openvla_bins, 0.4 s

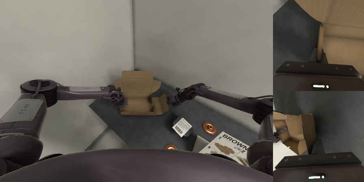R 229 119 753, -61 47 64, 79 38 48, 0. L -119 104 786, 0 23 97, 100 1 0, 9. Base. Head 0 53. Camera 712, 0 -60 -80

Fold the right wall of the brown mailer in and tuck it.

109 116 108 149 134 143 93 128 128 128 128 128 128 0 128 128 128 128 128
